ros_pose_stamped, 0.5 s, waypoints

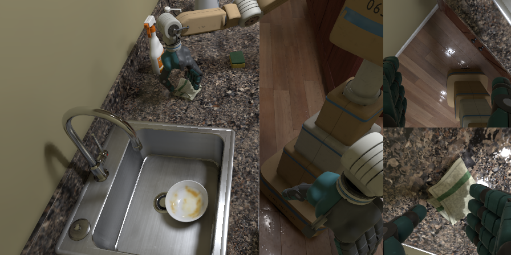R 566 -489 938, -6 2 -100, -96 26 6, 74, tips 0 -51 180, 43 49 183, 14 49 183, -14 49 183, -43 49 183. L 651 242 1036, 0 0 -100, 0 -100 0, 156, tips 0 97 180, 43 -93 183, 14 -93 183, -14 -93 183, -43 -93 183. Camera 974 258 1650, -32 -56 -77, -81 58 -8
right_pose: {position: {x: 0.5657, y: -0.4887, z: 0.9380}, orientation: {x: 0.606, y: -0.795, z: -0.024, w: 0.019}}
right_gripper: {position: 0.0739}
right_thumb: {thumb_x: 0.0000, thumb_y: -0.0510, thumb_z: 0.1801}
right_index: {index_x: 0.0427, index_y: 0.0487, index_z: 0.1833}
right_middle: {middle_x: 0.0142, middle_y: 0.0487, middle_z: 0.1833}
right_ring: {ring_x: -0.0142, ring_y: 0.0487, ring_z: 0.1833}
right_little: {little_x: -0.0427, little_y: 0.0487, little_z: 0.1833}
left_pose: {position: {x: 0.6512, y: 0.2420, z: 1.0364}, orientation: {x: -1.000, y: 0.000, z: 0.001, w: 0.001}}
left_gripper: {position: 0.1564}
left_thumb: {thumb_x: 0.0000, thumb_y: 0.0966, thumb_z: 0.1802}
left_index: {index_x: 0.0427, index_y: -0.0934, index_z: 0.1834}
left_middle: {middle_x: 0.0142, middle_y: -0.0934, middle_z: 0.1834}
left_ring: {ring_x: -0.0142, ring_y: -0.0934, ring_z: 0.1834}
left_little: {little_x: -0.0427, little_y: -0.0934, little_z: 0.1834}

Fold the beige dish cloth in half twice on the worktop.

right_pose: {position: {x: 0.5576, y: -0.4973, z: 0.9377}, orientation: {x: 0.728, y: -0.685, z: -0.014, w: 0.011}}
right_gripper: {position: 0.0879}
right_thumb: {thumb_x: 0.0000, thumb_y: -0.0606, thumb_z: 0.1801}
right_index: {index_x: 0.0427, index_y: 0.0570, index_z: 0.1833}
right_middle: {middle_x: 0.0142, middle_y: 0.0570, middle_z: 0.1833}
right_ring: {ring_x: -0.0142, ring_y: 0.0570, ring_z: 0.1833}
right_little: {little_x: -0.0427, little_y: 0.0570, little_z: 0.1833}
left_pose: {position: {x: 0.6511, y: 0.2420, z: 1.0364}, orientation: {x: -1.000, y: 0.000, z: 0.001, w: 0.001}}
